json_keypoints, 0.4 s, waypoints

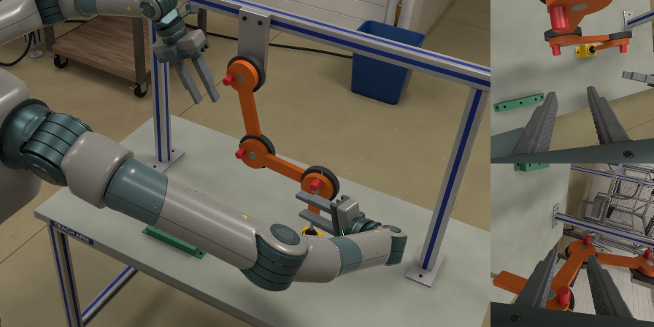R 517 -556 265, 34 91 -25, 0 26 96, 44. L 542 -258 457, 13 -42 -90, -1 -91 42, 44. Camera -594 -971 1299, 70 37 -61, 49 -87 4
{"right": {"points": [475.1, -664.9, 294.9, 516.6, -564.6, 234.7, 516.5, -547.9, 296.0]}, "left": {"points": [526.1, -207.7, 564.6, 541.7, -286.8, 470.2, 542.0, -229.2, 443.4]}}

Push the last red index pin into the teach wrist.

{"right": {"points": [459.8, -662.5, 294.2, 501.0, -561.7, 234.6, 501.2, -545.4, 296.1]}, "left": {"points": [526.2, -207.9, 564.2, 542.5, -286.7, 469.7, 543.2, -229.0, 443.0]}}
